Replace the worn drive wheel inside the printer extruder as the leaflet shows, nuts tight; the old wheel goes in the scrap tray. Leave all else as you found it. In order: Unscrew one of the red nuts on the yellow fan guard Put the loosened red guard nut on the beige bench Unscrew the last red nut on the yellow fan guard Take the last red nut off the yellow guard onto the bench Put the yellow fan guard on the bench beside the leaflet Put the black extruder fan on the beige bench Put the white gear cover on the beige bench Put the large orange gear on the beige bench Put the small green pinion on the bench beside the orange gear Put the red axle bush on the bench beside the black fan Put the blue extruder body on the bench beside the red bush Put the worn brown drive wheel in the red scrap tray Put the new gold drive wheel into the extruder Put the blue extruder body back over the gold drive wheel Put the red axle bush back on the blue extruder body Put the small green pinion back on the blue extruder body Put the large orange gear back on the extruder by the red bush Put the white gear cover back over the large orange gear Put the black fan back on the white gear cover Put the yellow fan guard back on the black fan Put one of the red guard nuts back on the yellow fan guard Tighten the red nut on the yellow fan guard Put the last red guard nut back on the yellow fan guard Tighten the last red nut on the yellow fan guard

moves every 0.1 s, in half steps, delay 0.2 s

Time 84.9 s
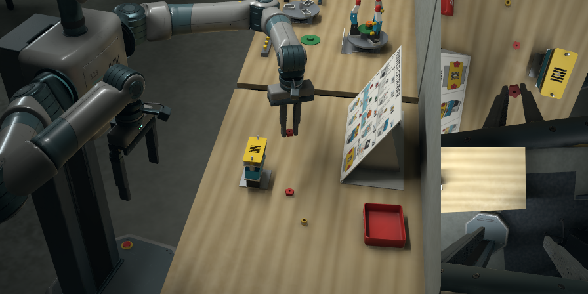C539 R440739527500600500461500408128e381696469 L537789629499600501401499489025e521728709

L511598496498528498500
L505600497
L503600497500504500500
L501600496
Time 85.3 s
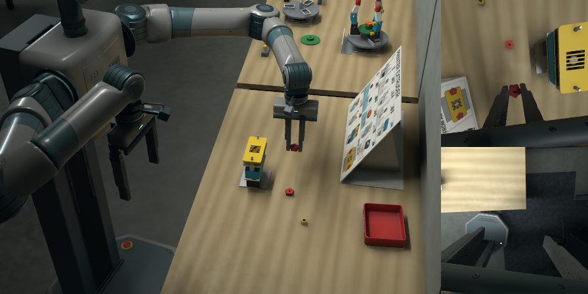C539 R440739527500600500461500408128e381696469 L541804628500600500402500520025e520735708

L500590498
L500576498
L502554498
L502538498
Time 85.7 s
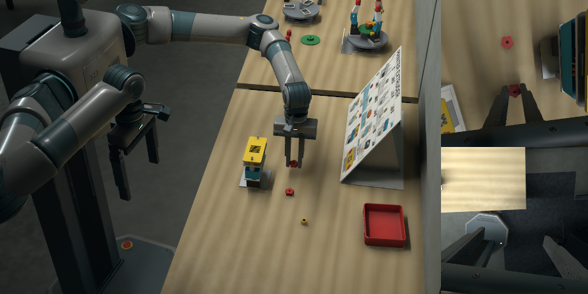C539 R440739527500600500461500408128e381696469 L541819628499600501402499521025e519743707

L500522498
L500512498
hold
hold
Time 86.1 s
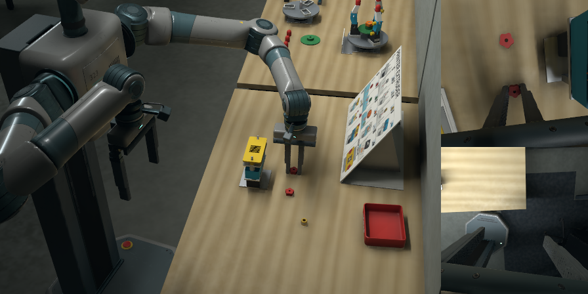C539 R439739527500600500461500408128e381696469 L541826628500600500402500521025e518747707

L500506498500500500517
hold
hold
hold
L502500498
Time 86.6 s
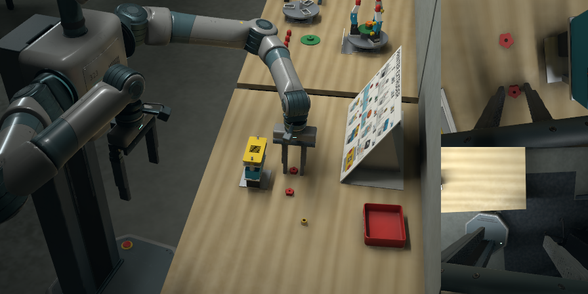C539 R440739527500600500461500408128e381696469 L541827628500600500402500521042e518747707

L502490498e500488510
L502476498e501478513
L501446496
L501420496
L499394496
